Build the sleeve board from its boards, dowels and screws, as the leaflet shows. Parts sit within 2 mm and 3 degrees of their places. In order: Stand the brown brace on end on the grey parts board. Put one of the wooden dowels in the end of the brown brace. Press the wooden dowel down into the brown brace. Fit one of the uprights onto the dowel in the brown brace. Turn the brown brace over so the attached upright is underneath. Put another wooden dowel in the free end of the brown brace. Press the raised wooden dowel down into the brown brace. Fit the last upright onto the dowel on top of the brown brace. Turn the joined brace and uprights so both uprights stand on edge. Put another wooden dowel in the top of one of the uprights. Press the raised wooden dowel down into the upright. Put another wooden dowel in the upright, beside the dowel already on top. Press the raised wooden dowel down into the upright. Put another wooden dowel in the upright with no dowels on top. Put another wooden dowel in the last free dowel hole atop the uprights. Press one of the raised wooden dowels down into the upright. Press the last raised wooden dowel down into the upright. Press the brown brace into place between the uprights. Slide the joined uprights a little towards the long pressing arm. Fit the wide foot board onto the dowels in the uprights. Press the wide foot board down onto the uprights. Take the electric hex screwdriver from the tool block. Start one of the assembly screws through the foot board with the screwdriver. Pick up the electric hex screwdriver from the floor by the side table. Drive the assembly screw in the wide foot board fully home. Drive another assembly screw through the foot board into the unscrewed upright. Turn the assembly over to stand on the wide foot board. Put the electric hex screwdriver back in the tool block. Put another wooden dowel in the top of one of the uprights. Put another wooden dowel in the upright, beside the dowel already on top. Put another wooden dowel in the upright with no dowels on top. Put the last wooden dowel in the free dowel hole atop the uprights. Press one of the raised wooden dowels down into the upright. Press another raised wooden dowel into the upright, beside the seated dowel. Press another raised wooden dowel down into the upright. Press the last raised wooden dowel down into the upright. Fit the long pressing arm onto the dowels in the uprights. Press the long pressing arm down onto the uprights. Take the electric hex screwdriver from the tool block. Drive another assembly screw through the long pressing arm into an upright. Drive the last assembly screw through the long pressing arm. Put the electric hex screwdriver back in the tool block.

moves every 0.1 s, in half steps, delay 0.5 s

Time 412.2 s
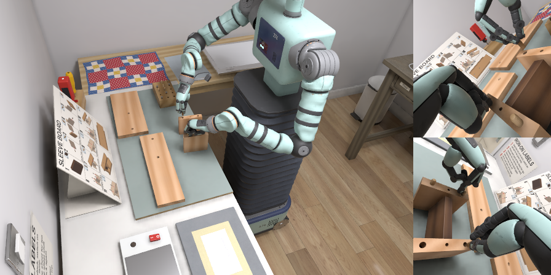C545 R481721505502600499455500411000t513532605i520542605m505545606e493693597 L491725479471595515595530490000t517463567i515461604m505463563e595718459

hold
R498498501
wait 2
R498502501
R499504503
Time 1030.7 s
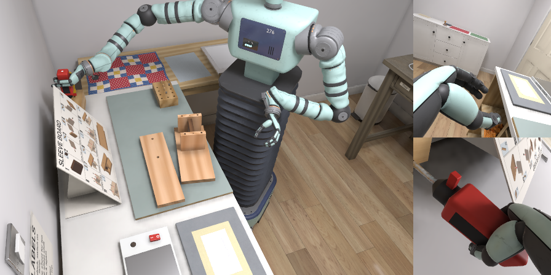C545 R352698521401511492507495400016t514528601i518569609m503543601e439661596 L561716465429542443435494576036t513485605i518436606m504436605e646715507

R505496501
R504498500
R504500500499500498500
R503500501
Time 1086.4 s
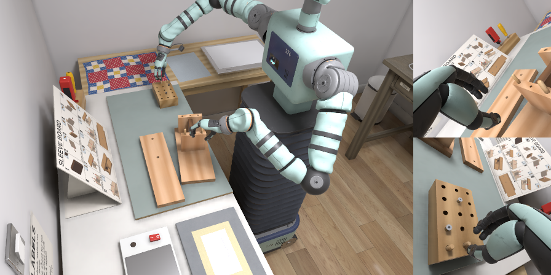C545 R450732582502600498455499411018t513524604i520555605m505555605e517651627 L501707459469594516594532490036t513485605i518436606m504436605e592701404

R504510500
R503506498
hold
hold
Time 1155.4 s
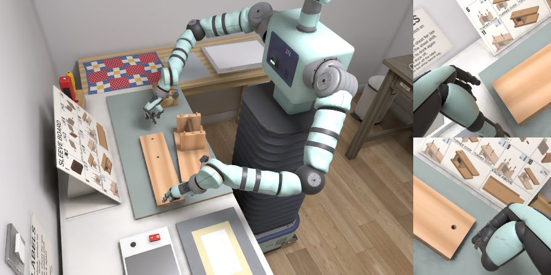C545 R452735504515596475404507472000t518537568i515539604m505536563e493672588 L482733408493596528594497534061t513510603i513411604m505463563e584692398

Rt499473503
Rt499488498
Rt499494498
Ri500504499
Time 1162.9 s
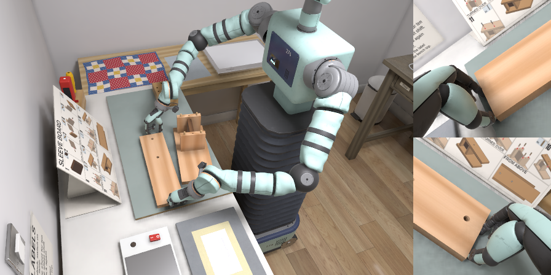C545 R452749500514596476404507473017t510519604i512560605m505536563e495680581 L481746413493596526594497535016t510480604i512440605m505464562e582698404

L496498516
Rm500500499 Lt507502500
hold
Li503501500
Lt508501500
R510496482
L497496518t509501500
R510494482 L497494518
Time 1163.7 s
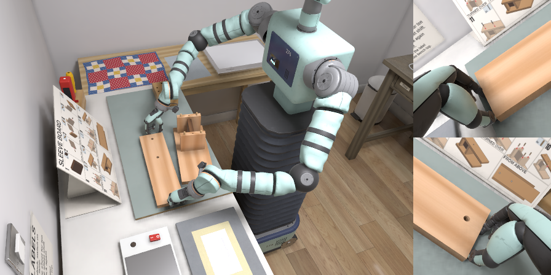C545 R452749500514596476404507473017t510519604i512560605m505536561e496680581 L481746413493596526594497535017t510481604i512440606m505464562e582698404

R511490484 L496492516
R511486484 L497488518t510501501i504501500
R511484484 L497482518
R512482486 L498480517
R512480486 L497482518t510501500
R511482484 L497482518
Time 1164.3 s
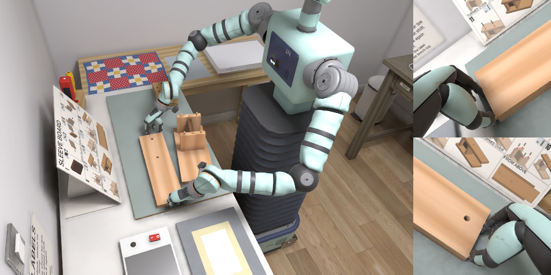C545 R452749500514596476404507473017t510520603i512561605m505536561e495680581 L481746412493596526594497535017t511481604i512440605m505464562e582698404

R511484484 L497482518t510501500
R511486484 L497484518
R511488484 Lt511500500
R513490483 L497492518
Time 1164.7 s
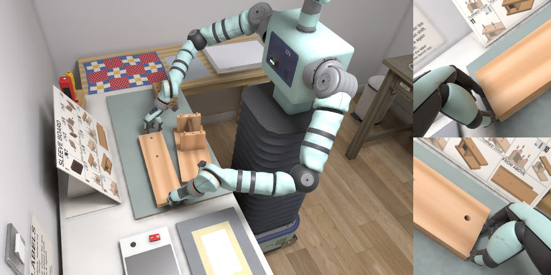C545 R452746500514596476404507473017t510520603i511562605m505536561e495679582 L481743412494596526594497535017t512481605i512441605m505464562e582697403

L497492518i504500500
hold
hold
hold
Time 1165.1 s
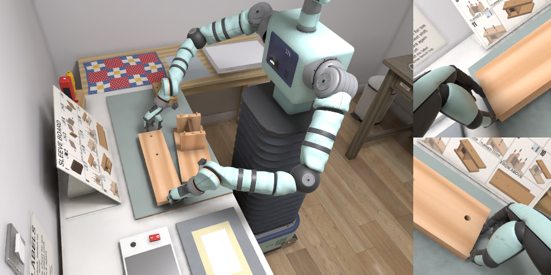C545 R452744500514596476404507473017t509520603i511562605m505536561e495678582 L481741412494596526594497535017t512482604i512441605m505464562e583697403

R511492484
R511490484 L497492518t511500500
R512488486 L497488518t512500500
R512484486 L497484518i504501501
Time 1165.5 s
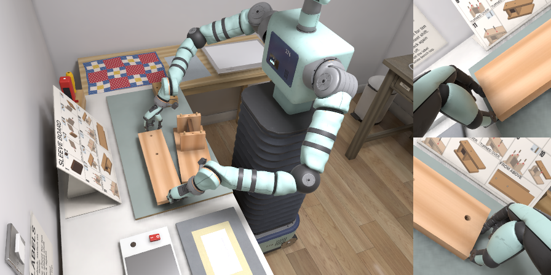C545 R452744500514596476404507474017t509520603i511563605m505536561e495678582 L482741412494596526594497535017t512481604i513440605m505464562e583696403

R511480484 L497480518
R511476484 L497476518
R511472484 L497474518
R511470484 L497472518
R511470484 L497470518t511499500i503500500
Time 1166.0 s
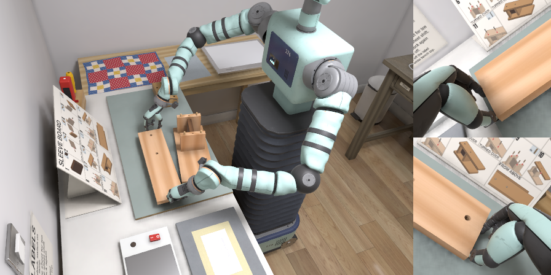C545 R452742500514596476404507474017t509520603i511563605m505536561e494677583 L482739412494596526594497535017t512481604i513441605m505464562e583696402

R513470483 L497470518
R512468486 L497468518i503499500
R512468486 L497468518
R512470486 L496468516
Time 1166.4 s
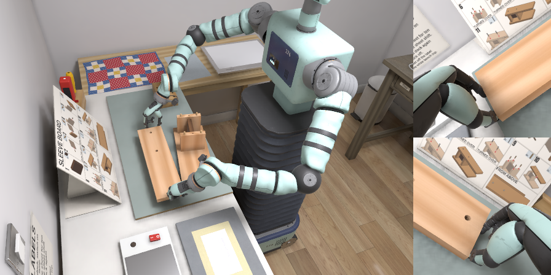C545 R452738500514596476404507474017t509520603i511563605m505536561e493675584 L482735412493596526594497535017t513482605i513441606m505464562e583695401

R512470486 L497470518
R512470486 L498470517
R515468486 L499470519t512499499
R518468487 L502470520
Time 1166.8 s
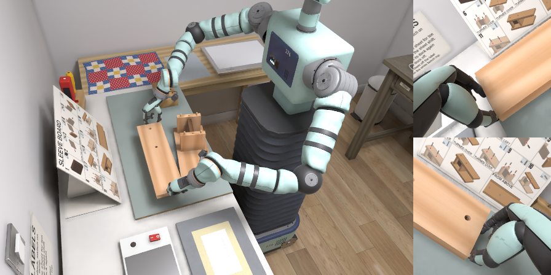C545 R452732500514596476404507474017t509520603i511563605m505536561e493672585 L482730412494596526594497535017t513481605i513440605m505464562e582693399

R521470488 L504470519
R522472490497498499500 L505470520504504502500
R524474490 L506472522
R527474491 L508474521
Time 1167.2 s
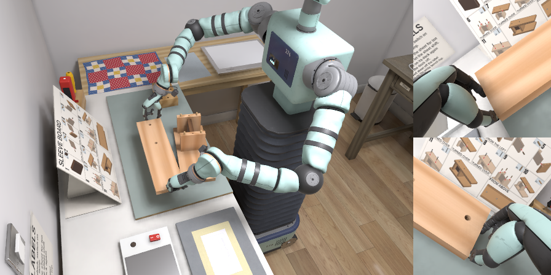C545 R452727500514596476404507474017t509520603i511563605m505536561e492669586 L482724412494596526594497534017t513481605i513440605m505464562e582691398

R528474493 L509474520
R530476492496498498500 L510476522503504501500
R531476493 L511478523
R534478494495498499500 L511480523504504502500
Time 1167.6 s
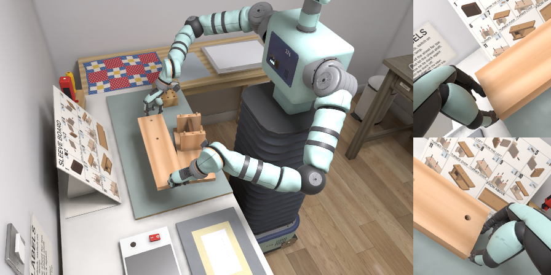C545 R454722501513596476404507475017t509520603i511563605m505536561e491667588 L484719413494596526594497534017t513481604i513440605m505464562e583689396

R536482495 L513482522504506502500i502500501
R539486496496498498500 L516486523
R540490497497500499500 L516490523504506500500t512498500
R540494497497500499500 L513492522504506500500
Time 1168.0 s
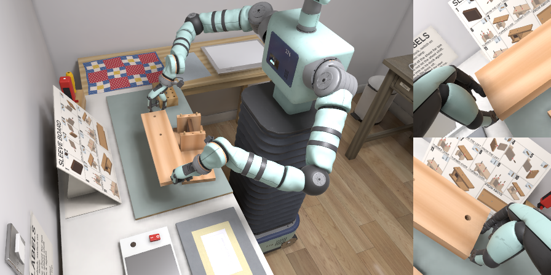C545 R458718503513596476403507476017t509520603i511563605m505536561e492664590 L486715414494596526594497533017t513481604i513440605m505464562e585687394

R540496497496500498500 L513494522505506501500
R540496497496500498500 L516496523505506501500i503499500
R540494497497500499500 L517496525503506501500
R540494497497500499500 L516496523503506501500t513499500
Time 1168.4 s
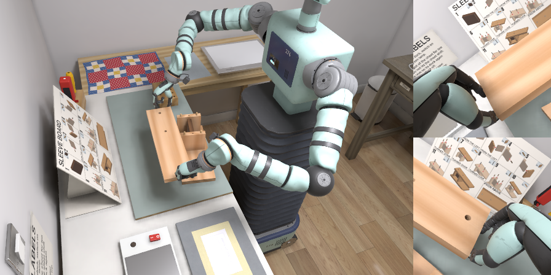C545 R464715505512596475403507478017t509521603i511563605m505536561e493664593 L490713416495596526595497530017t512481604i513441606m505464562e588686392

R541496499496500498500 L516496523504506502500i503500500
R541498499496500498500 L516496523505506501500
R540496497497500499500 L516496523504506500500
R540496497497500499500 L516496523i503500500
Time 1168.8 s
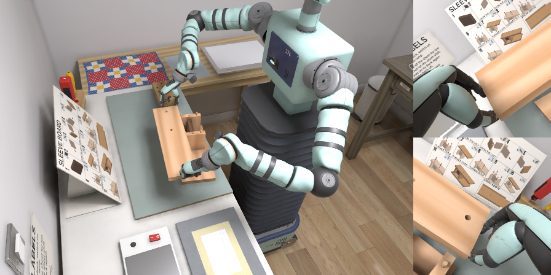C545 R471715507512596475402507482017t509521603i511563605m505536561e494664595 L494713417496596526596497527017t512481604i513440606m505464562e591685391

R540496497 L516496523504504502500
R538498498497498499500 L517498525504506502500t513499499
R537498499497500499500 L519498524
R537498499 L519498524504504500500
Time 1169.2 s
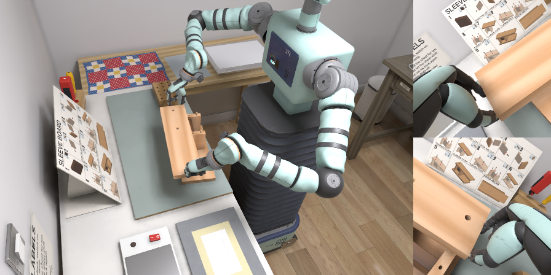C545 R478715509511596474401507485017t509520603i511564605m505536561e495665597 L497713418497596526597496523017t512481605i513440605m505464562e594685391

R536500498 L520500526504504500500t512499500
R533502497 L521502525
R530500496496498498500 L519500524i503501500
R526500496 L516500523
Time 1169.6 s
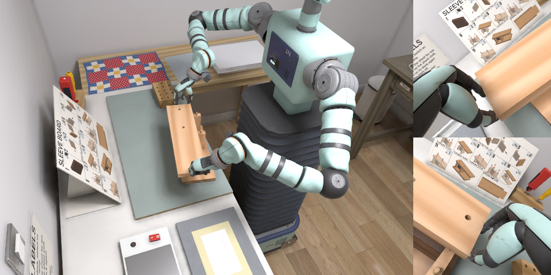C545 R485716511510596474401507488017t509520603i511564605m505536561e496666598 L501713420497596526598497521017t512481604i513440605m505464562e597685390

R523500496497496499500 L515500521
R519498493 L510500522
R514498492 L507498519
R511498491
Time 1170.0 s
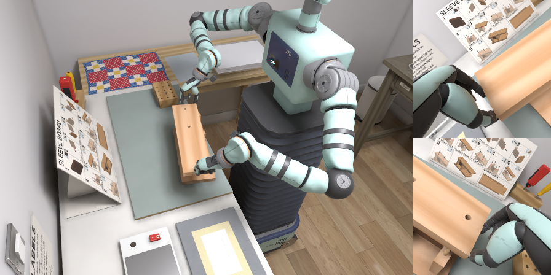C545 R490717513510596474401508489017t509520603i511564605m505536561e497668599 L505714422498596526598496520017t512481605i513440605m505464562e601685390

Lt512499499
hold
hold
L502496515t511498500
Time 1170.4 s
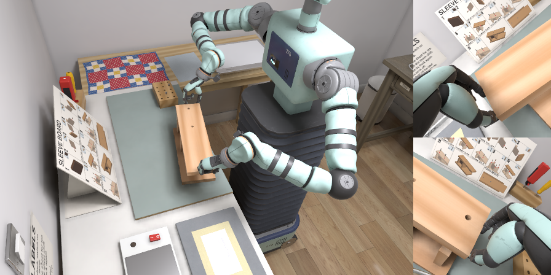C545 R493717514510596474401507489017t509520603i511564605m505536561e497669600 L508714423498596527598496520017t512481605i513440605m505464562e603685390

hold
R508498490 L502498515
R508500490497494499500 L503500517
R507500489 L503500517
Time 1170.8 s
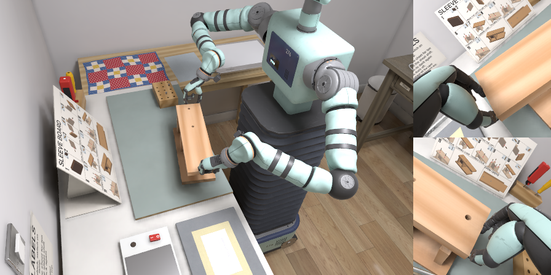C545 R493717514510596474401508489017t509520603i511564605m505536561e498669600 L508714423498596527598496520017t512481604i513440605m505464562e603685390

R507500489 L501500518
R508500490 L500500516i503502501
R508500490 L502502515
R507500489 L502502515
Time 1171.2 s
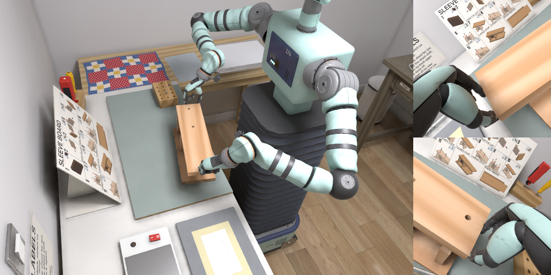C545 R493718514511596474401508488017t509520603i511564605m505536561e498669600 L508715423498596527598496520017t512481604i513440605m505464562e603685390

R507500489 L500502516
R507500489
R508502490 L501500518i503501500
R508502490 L501502518
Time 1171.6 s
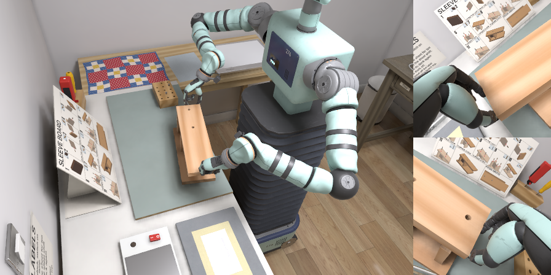C545 R493719514511596474401508488017t509520603i511564605m505536561e498669600 L509716423498596527598496520017t512481604i512440606m505464562e604686390

R508502490 L500504516t510499500
R508504490 Lt510499499
L500500516i503501499
hold
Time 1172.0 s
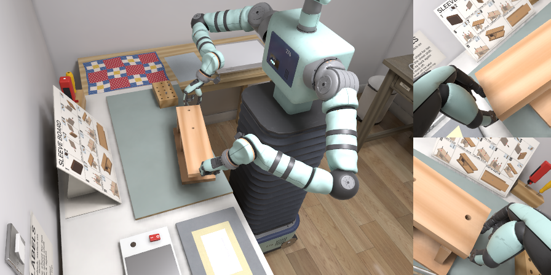C545 R493720514511596474401508488017t509520603i511564605m505536561e498670600 L509717423498596527598497520017t512481605i512440606m505464562e604686390

R507502489 Li504502500
Lt506499500i502501500
Lt502500500i501501500m500500499
Lt501500500
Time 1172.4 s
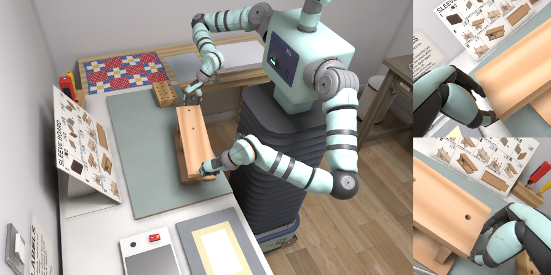C545 R493720514510596474401507488017t509520603i511564605m505536561e498670600 L509717423498596527598497520017t512481604i512440605m505464562e604686391

L500500516i501501500
L500500516503502501500m500500499
hold
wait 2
R507504489
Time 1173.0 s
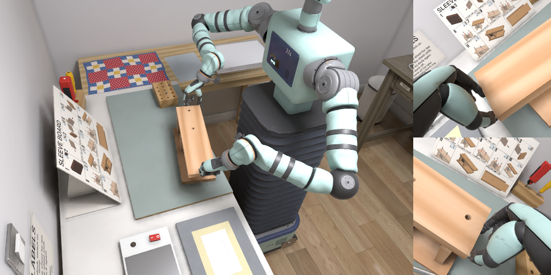C545 R493720514510596474401507488017t509520603i511563605m505536561e498670600 L509717423498596527598497521017t510481604i512439605m505464562e604687391

R509504488 L498500517
R509506488
L498502517
R506506487
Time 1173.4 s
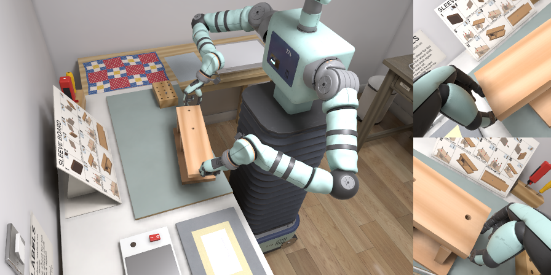C545 R493720514510596474401507488017t509520603i511563605m505536561e498670600 L509717423497596526598497521017t510481604i512439605m505464561e604687391

R506506487
R506508487 L498502520
L497502518504504500500
R507508489
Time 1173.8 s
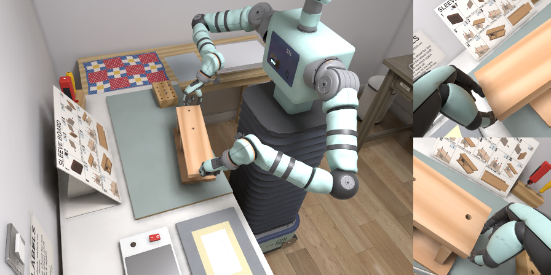C545 R493720514510596474401507488018t509520603i511563605m505536561e498671600 L509718423497596526598497522017t510481604i512440605m505464561e604687391

hold
hold
hold
L498502520
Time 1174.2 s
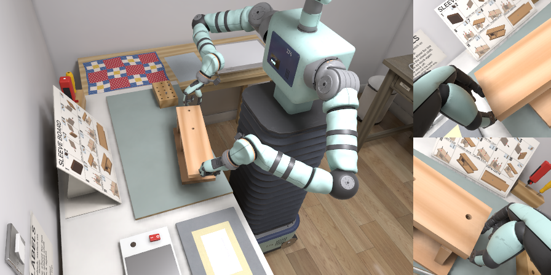C545 R492721514510596474401507488018t509519603i511563605m505536561e499671600 L509718423497596527598497522017t510481604i512440605m505464561e604687391

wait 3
L498500520
L498498520
L498496520
L498496520
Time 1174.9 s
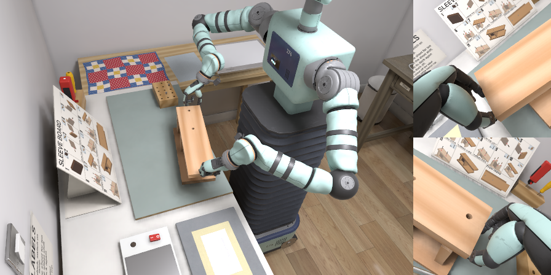C545 R492721514510596474401507488018t509519603i511563605m505536561e499671600 L509718423497596526598497522017t510481604i512440605m505464561e604687391

L498494520
hold
L498494520
L499492519
